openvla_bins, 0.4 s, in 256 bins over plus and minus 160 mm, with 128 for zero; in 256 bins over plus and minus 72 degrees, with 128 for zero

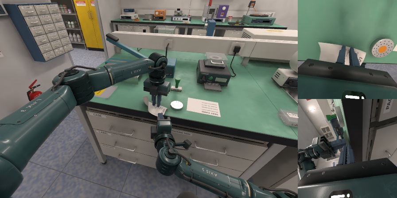R 49 76 557, -2 -50 87, -3 87 50, 2. L 37 21 630, 1 80 61, 91 24 -34, 13. Head 15 38. Camera 1267, 0 -79 -61

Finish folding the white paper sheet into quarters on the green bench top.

129 130 126 128 128 128 0 128 128 128 128 128 128 31 128 128
